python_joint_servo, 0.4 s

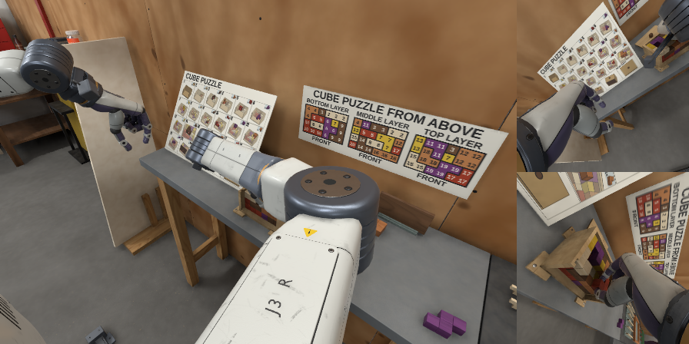R joints 84 -9 -101 70 44 -99 70, 585 61 70, 2 -52 -85, 100 0 2, 7, tips 15 33 124, 15 63 125, 6 45 65, -10 42 58, -21 41 53. L joints 79 94 -69 132 74 -69 41, 430 370 203, 0 0 -100, -100 0 0, 17, tips 15 -24 125, 16 -69 125, 6 -44 74, -10 -40 66, -21 -39 60. Torso joints 706. Camera 198 -224 516, 62 53 -59, 65 -76 0
right.servo_j([1.468, -0.154, -1.769, 1.221, 0.775, -1.732, 1.229])
right.gripper.move(0.007)
right.move_thumb(0.015, 0.033, 0.124)
right.move_index(0.015, 0.063, 0.125)
right.move_middle(0.006, 0.045, 0.065)
right.move_ring(-0.010, 0.042, 0.058)
right.move_little(-0.021, 0.041, 0.053)
left.servo_j([1.382, 1.646, -1.197, 2.303, 1.295, -1.197, 0.718])
left.gripper.move(0.017)
left.move_thumb(0.015, -0.024, 0.125)
left.move_index(0.016, -0.069, 0.125)
left.move_middle(0.006, -0.044, 0.074)
left.move_ring(-0.010, -0.040, 0.066)
left.move_little(-0.021, -0.039, 0.060)
torso.move(0.706)

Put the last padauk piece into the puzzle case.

right.servo_j([1.428, -0.142, -1.685, 1.238, 0.697, -1.787, 1.182])
right.gripper.move(0.013)
right.move_thumb(0.015, 0.028, 0.124)
right.move_index(0.015, 0.067, 0.125)
right.move_ring(-0.010, 0.043, 0.058)
left.servo_j([1.383, 1.647, -1.196, 2.303, 1.296, -1.198, 0.717])
left.move_thumb(0.016, -0.024, 0.125)
left.move_index(0.015, -0.069, 0.125)
left.move_little(-0.022, -0.039, 0.059)
